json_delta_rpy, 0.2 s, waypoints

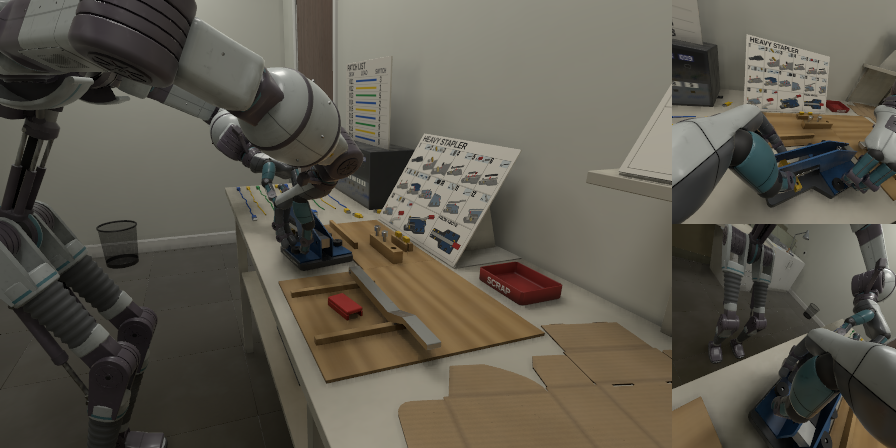R 573 -209 49, 1 3 -100, -64 77 1, 36, tips 21 30 153, 30 86 154, 5 86 155. L 560 -3 103, 11 -69 -71, -99 -16 0, 17, tips 21 -32 153, 23 -84 155, 9 -55 93. Camera 534 -1143 385, 14 95 -30, 99 -14 0

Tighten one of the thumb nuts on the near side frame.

{"right": {"position": {"x": 0.1, "y": 0.1, "z": -0.8}, "rotation": {"roll": 0.0, "pitch": 0.0, "yaw": -0.1}, "thumb": {"thumb_x": -0.1, "thumb_y": -0.4, "thumb_z": 0.0}, "index": {"index_x": 0.0, "index_y": 0.1, "index_z": 0.0}, "middle": {"middle_x": 0.0, "middle_y": -0.4, "middle_z": -0.4}}, "left": {"position": {"x": 0.1, "y": 0.3, "z": 0.3}, "thumb": {"thumb_x": 0.1, "thumb_y": 0.4, "thumb_z": -0.4}, "index": {"index_x": -0.4, "index_y": 0.0, "index_z": -0.2}, "middle": {"middle_x": 0.0, "middle_y": 0.1, "middle_z": 0.0}}}
